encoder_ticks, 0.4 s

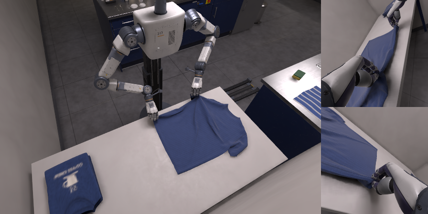R joints 1 47 -70 114 -38 -68 100, 338 -195 50, 24 -3 -97, 96 -14 25, 0, tips 15 49 121, 24 57 126, 3 56 125, -12 51 122, -28 53 109. L joints -20 55 -37 124 5 -26 18, 308 170 103, 21 -6 -98, -67 71 -19, 0, tips 19 -50 121, 25 -60 127, 4 -53 124, -13 -50 122, -27 -52 109. Torso joints 889. Base. Camera 996 -490 1183, -52 27 -81, 46 89 0
2062,2587,1252,3339,1610,1277,3185,0,15,49,121,24,57,126,3,56,125,-12,51,122,-28,53,109,1825,2674,1621,3457,2108,1757,2254,0,19,-50,121,25,-60,127,4,-53,124,-13,-50,122,-27,-52,109,889,0,0,2048

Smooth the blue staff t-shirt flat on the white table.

2055,2584,1249,3333,1593,1275,3194,0,19,74,105,20,36,116,4,47,120,-12,51,122,-28,53,109,1948,2766,1485,3452,2211,1817,2151,0,20,-75,106,19,-35,116,5,-47,120,-13,-50,122,-27,-52,109,889,0,0,2048
